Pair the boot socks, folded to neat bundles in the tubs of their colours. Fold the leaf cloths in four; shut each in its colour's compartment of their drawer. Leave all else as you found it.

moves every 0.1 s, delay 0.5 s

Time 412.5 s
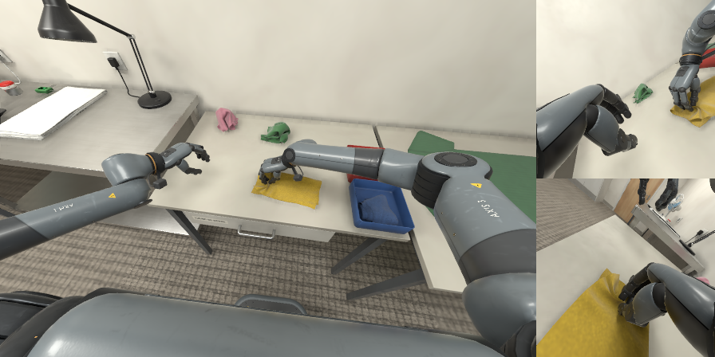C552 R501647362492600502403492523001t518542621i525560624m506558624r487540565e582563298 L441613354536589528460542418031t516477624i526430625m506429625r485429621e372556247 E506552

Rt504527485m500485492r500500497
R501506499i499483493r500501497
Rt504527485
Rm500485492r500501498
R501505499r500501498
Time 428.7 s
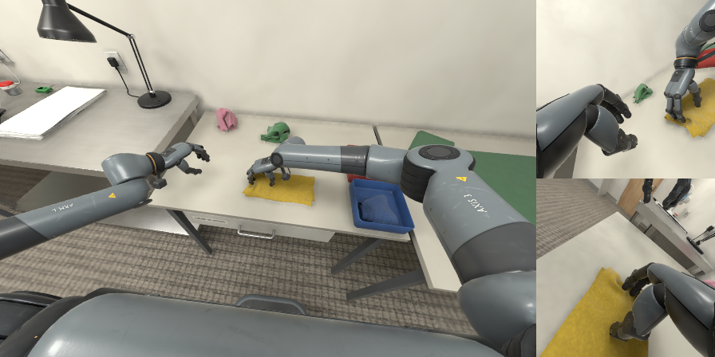C552 R493646360499600501403499524062t517507623i527586625m506585624r487540567e575561300 L441613354536589528460542418031t516477624i526430625m506429625r485429621e372556246 E506552

R497498500499499500500t503538490i498479497m500480495r500500497
R498499501t503530490i499481497m500482496r500500497
R501500500500500500500t499482504i500504501m500504503r500500502
Rr500500503
hold
hold
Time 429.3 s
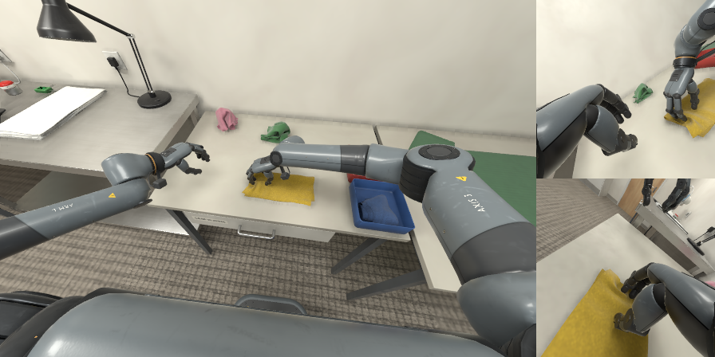C552 R492646360499600500403499523030t517529621i526575624m506575622r487540565e575561300 L441613354536589528460542418031t516477624i526430625m506429625r485429621e372556246 E506552

hold
hold
R500504500
R500507500
R500508499
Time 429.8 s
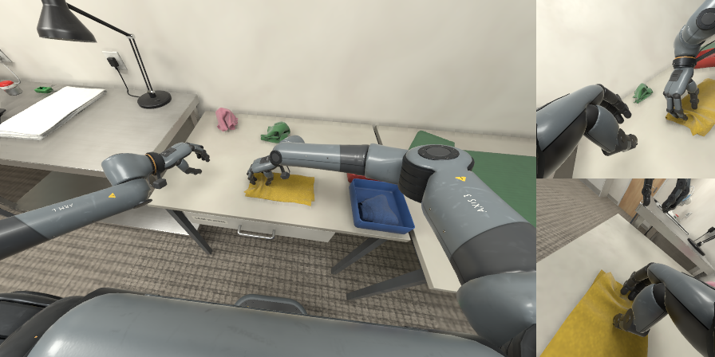C552 R492645360499600500403499522039t517519623i526575624m506575624r487540566e575561300 L441613354536589528460542418031t516477624i526430625m506429625r485429621e372556246 E506552

R500508499
R500507499t500501500
R501506499
Rt500502500m500502500
Ri500501501m500502501
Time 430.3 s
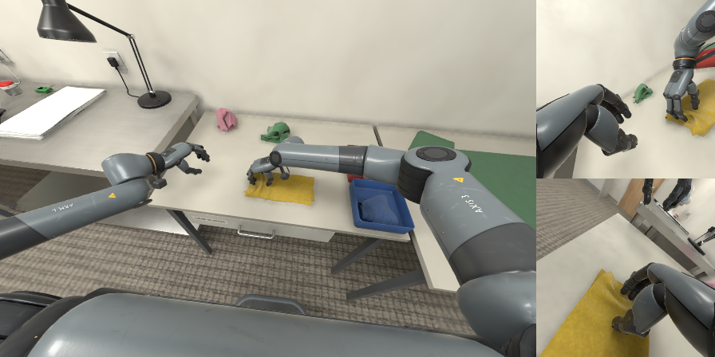C552 R492646360499600500403499523042t517517623i526575624m506575624r487540566e574562301 L441613354536589528460542418031t516477624i526430625m506429625r485429621e372556246 E506552

hold
Ri500502501
Ri500502500
hold
Rt500503500i500499500m500499500
Rt500506500i500496500m500497500
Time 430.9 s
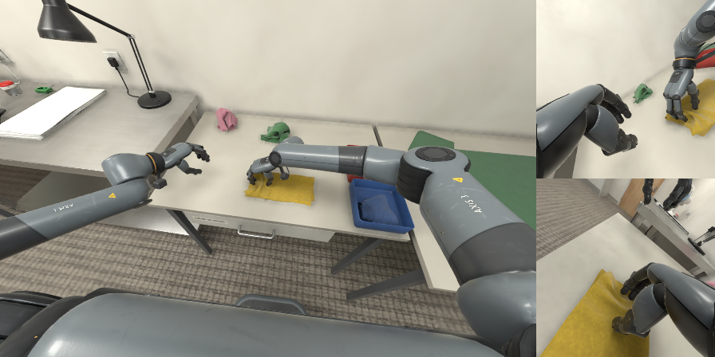C552 R492646360499600500403499523042t517517623i526575625m506576624r487540566e574562301 L441613354536589528460542418031t516477624i526430625m506429625r485429621e372556247 E506552

R500505500t501514498i499492499m500494499r500500497
Rt502526494i499486497m500488496
R501505499t503528492i499485497m500486496r500500497
Rt502515496i499490498m500491498r500500497
Rt500500501i500497500m500498501r500500497
Rt499494503i500499501r500500497
Rt499494503i500500501m500500502r500500497
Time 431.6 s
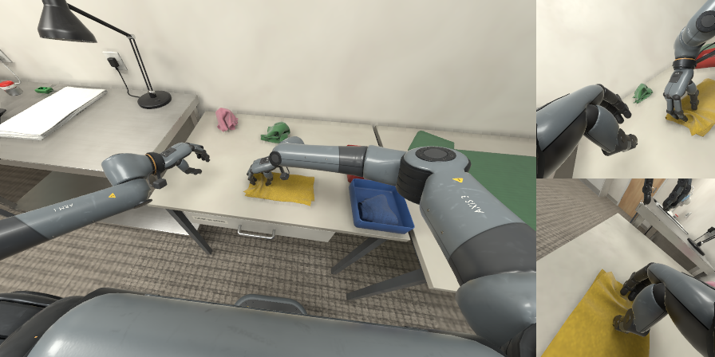C552 R492646360499600500403499523034t517522623i526572625m506573624r487540566e574562301 L441613354536589528460542418031t516477624i526430625m506429625r485429621e372556247 E506552

Rt499494502
Rt500495501i500501501m500501501
R502504500500500500500t500493501i500504501m500504501r500500502
Rt499491502i501507501m500506501r500500506
Rt499491502i501508501m500506501r500499506
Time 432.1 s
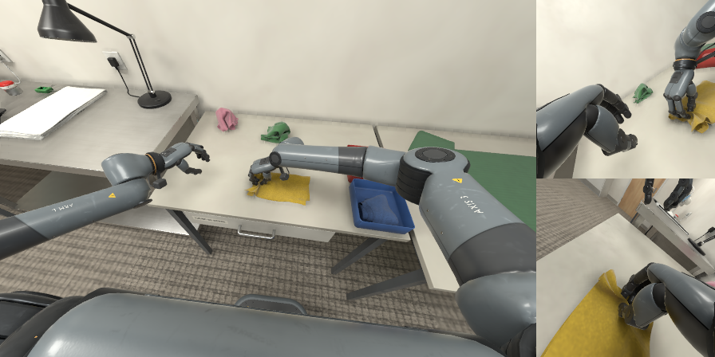C552 R492647360498600500403498523004t518540620i525560623m506562622r487540561e574563300 L441613354536589528460542418031t516477624i526430625m506429625r485429621e372556246 E506552

Rt499491502i501508501m500505501r500500506
Rt499491502i501506501m500504501
Rt499491501
Rt500491501i500503501m500502501
R502506499t500492501
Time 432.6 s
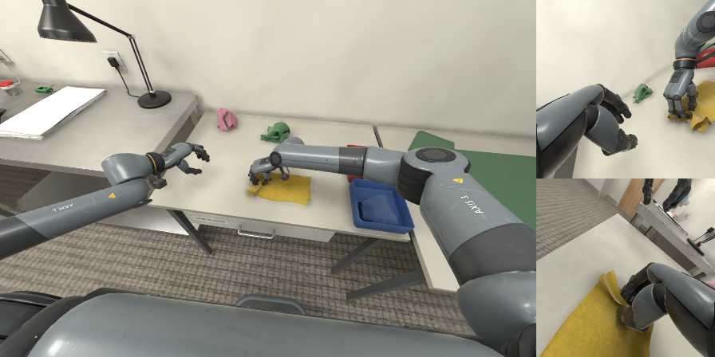C552 R492647360498600500403498523014t518533622i525562623m506564623r487540561e574563300 L441613354536589528460542418031t516477624i526430625m506429625r485429621e372556247 E506552

Rt500493501
hold
Rt500499501i500499500m500499500
Rt501511498i500494499m500494498r500500498
Rt502523493i499488497m500489496r500500497
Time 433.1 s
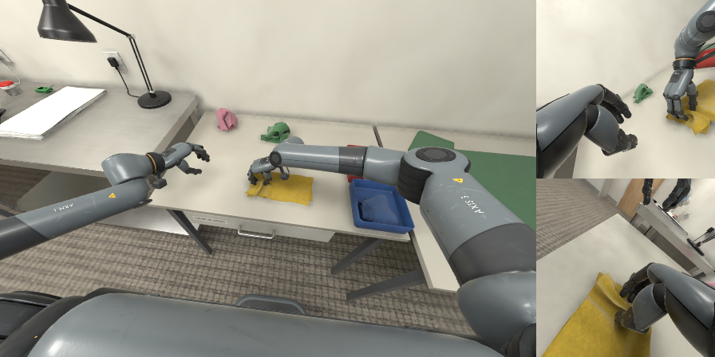C552 R492646360498600500403498523027t517526623i526569625m506569624r487540567e574563300 L441613354536589528460542418031t516477624i526430625m506429625r485429621e372556247 E506552

Rt504534486i499482494m500484493
R501504500t503525489m500487495r500500497
Rt502514495i499492498m500492498r500500497
Rt501509497i500494499m500495499r500500497
Rt501505499i500495500m500496500r500500497
Rt500501500i500496500m500497500r500500497
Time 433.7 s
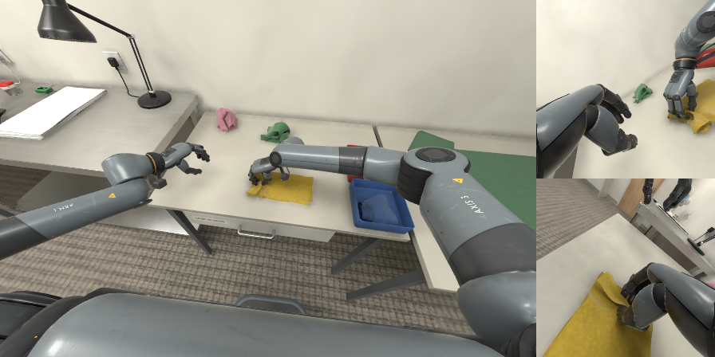C552 R492647360498600500403498523004t518540620i525561623m506561622r487540565e574563300 L441613354536589528460542418031t516477624i526430625m506429625r485429621e372556246 E506552

Rt500499501i500498500m500498500
Rt500499501i500499500m500499500
R502505499t500496502i500501501m500501501r500500502
Rt499494502i500502501m500502501r500500506
Rt499493502i500503501m500503502r500499506
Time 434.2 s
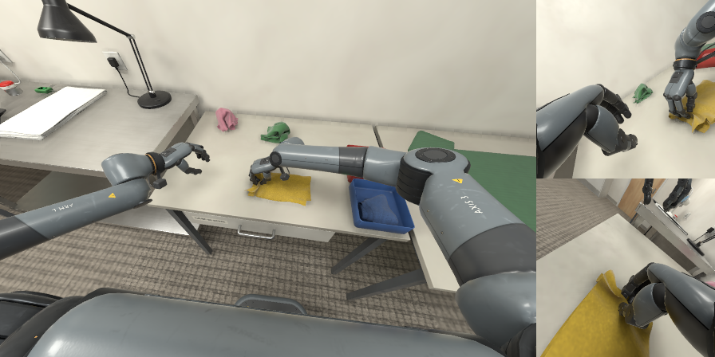C552 R492647360498600500403498523001t518541620i525559623m506559623r487540560e574563300 L441613354536589528460542418031t516477624i526430625m506429625r485429621e372556246 E506552

R502506500t499493502i500503501r500500505
Rt499494502i500504501
Rt499494502m500502501
Rt499493502i500504501m500502501
Rm500502501
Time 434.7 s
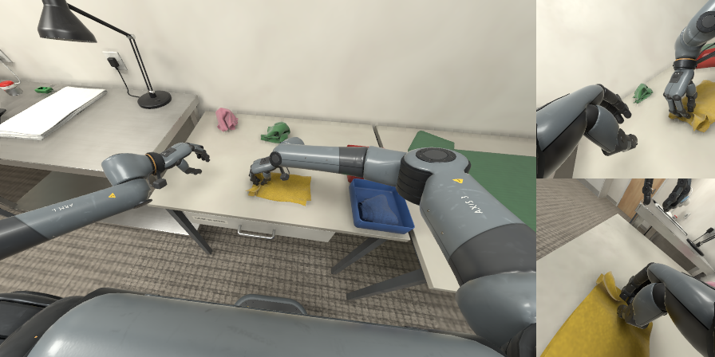C552 R492647360498600500403498523005t517537622i525559624m506559623r487540563e574563300 L441613354536589528460542418031t516477624i526430625m506429625r485429621e372556247 E506552

Rt499497501i500500501m500500501
Rt500503499i500499499m500498499
R502506499499500499500t501510497i500495499m500495498r500501498
Rt502520493i499491497m500491496r500500497
Rt503526488i499487495m500488494
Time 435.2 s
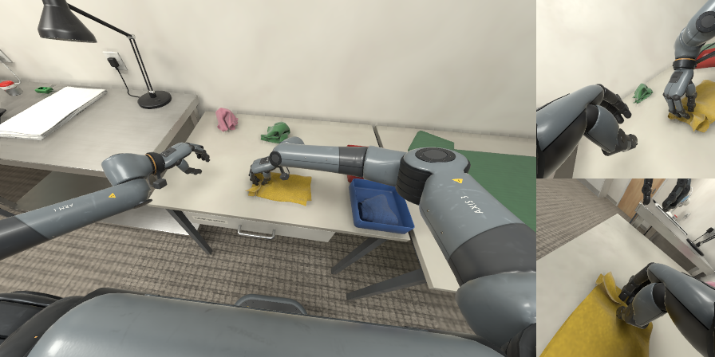C552 R492646361498600500403498523010t517535623i525561624m506561624r487540566e574563301 L441613354536589528460542418031t516477624i526430625m506429625r485429621e372556247 E506552

R502505499500500499500i499488495r500500497
Rt503522490i499489496r500500497
Rt503520491m500490496r500500497
Rt503519492i499490496m500491496r500500497
Rt503520491i499489496m500490496
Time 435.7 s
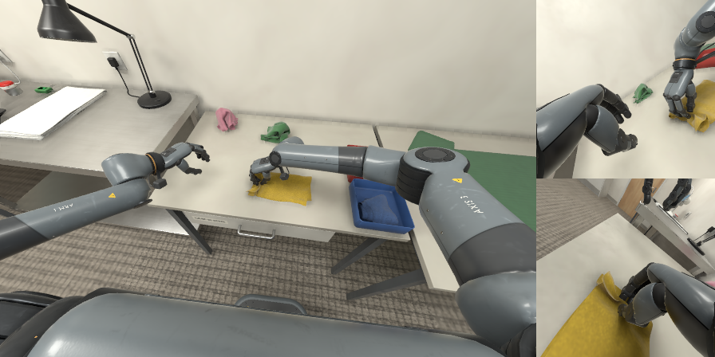C552 R492647360498600500403498523001t517540622i524558624m506558623r487540564e574563300 L441613354536589528460542418031t516477624i526430625m506429625r485429621e372556246 E506552

Rt503522490i499488496m500489495r500501497
Rt504525488i499486495m500487494
Rt504529485i499484494m500485493
Rt505530484i499484493r500501499
R502506500i499483493
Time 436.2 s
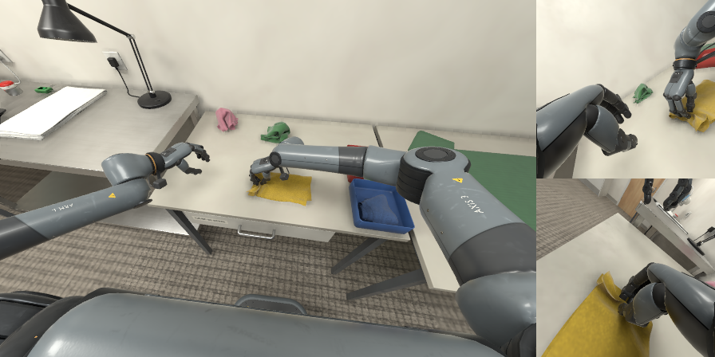C552 R492647360498600500403498523000t517541622i525558624m506557623r487540560e574562300 L441613354536589528460542418031t516477624i526430625m506429625r485429621e372556246 E506552

Rt505531484m500485492r500501499
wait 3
R501499501500500500500
R501497501
R501493501500500501500m500485492
R501487501t505531483i498481492
R502484500501499502500
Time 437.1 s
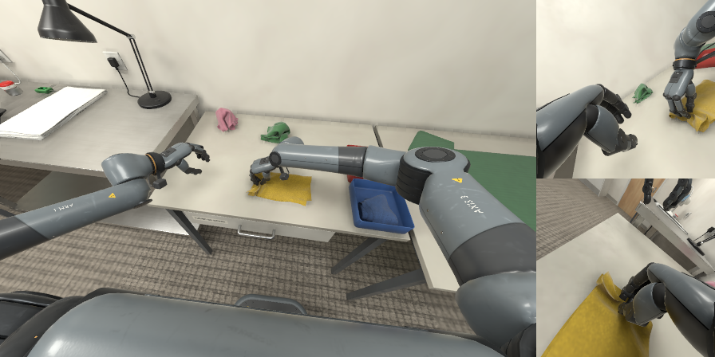C552 R492647360498600500403498523000t517541622i524558624m506556623r486542556e574562301 L441613354536589528460542418031t516477624i526430625m506429625r485429621e372556247 E506552

R503484499501499503500
R505487499500499503500
R506489500500499503500
R505491500
R504493499500500501500
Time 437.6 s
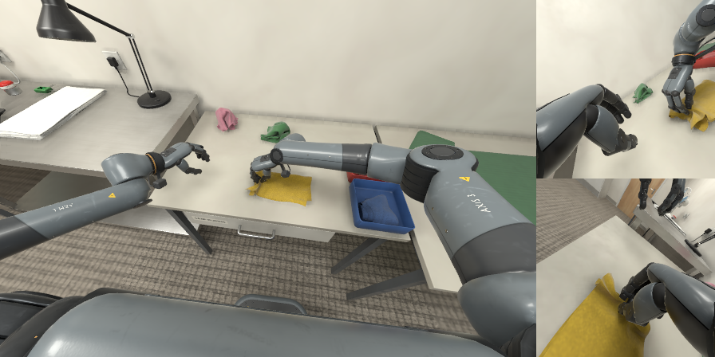C552 R492642360497600501403497523000t517541622i525558624m506555623r486542556e576561300 L441613354536589528460542418031t516477624i526430625m506429625r485429621e372556246 E506552

R502496499500500501500
hold
hold
hold
hold
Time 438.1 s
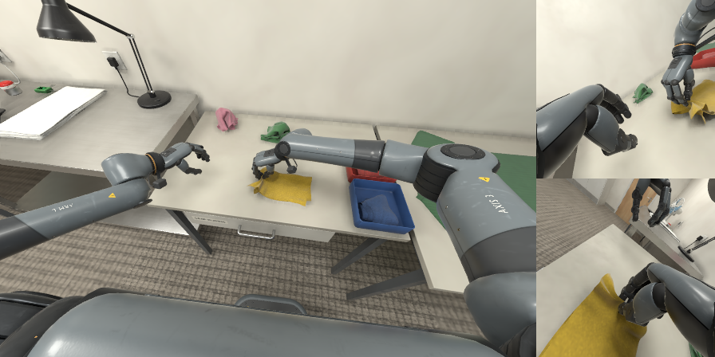C552 R494636360493600501403492521000t517541622i524558625m506555623r486542556e581559299 L441613354536589528460542418031t516477624i526430625m506429625r485429621e372556246 E506552

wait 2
R503496499500500501500
R506492499501499502500
R509488499501499502500e511494496
R512487498501500503500e514493495
R513487498501500504500
R514489497500499504500
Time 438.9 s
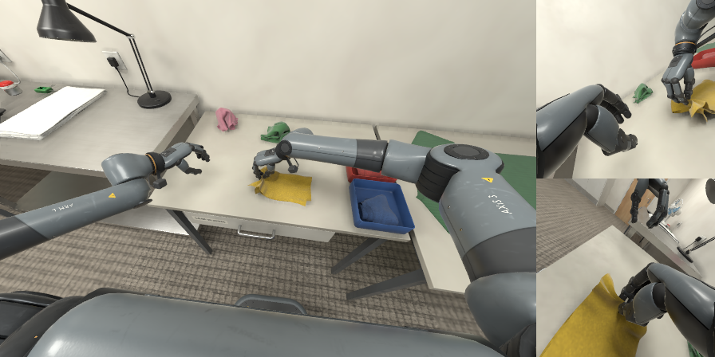C552 R495636360492600501403492521000t517541622i524558625m506555623r486542556e582559298 L441613354536589528460542418031t516477624i526430625m506429625r485429621e372556246 E506552

R515490497500499504500
R516492496501499504500
R517493496501499505500
R518495495500499505500
R519497495500499505500
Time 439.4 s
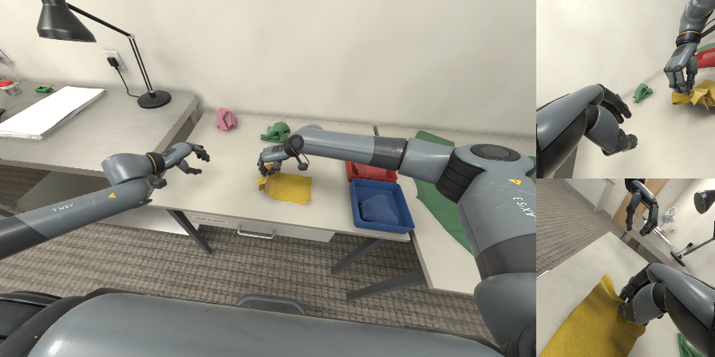C552 R500629359486599503403486520000t517541622i524558625m506555623r486542556e589557296 L441613354536589528460542418031t516477624i526430625m506429625r485429621e372556246 E506552

R518499496501499505500
R518503497501499505500e512507488
R518506497501499505500e510508489
R518508498500499505500
R518509497500499505500
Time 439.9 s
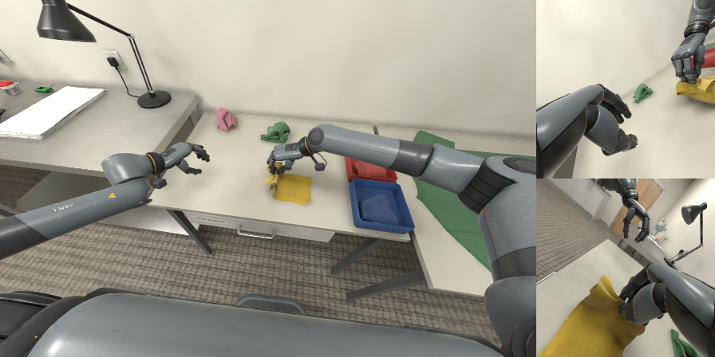C552 R509625357478597504404477518000t517541622i524558625m506555623r486542556e598558290 L441613354536589528460542418031t516477624i526430625m506429625r485429621e372556246 E506552

R517510497501499505500
R516510498501499505500
R515511498500499505500
R514513497500499504500
R513514497501499504500
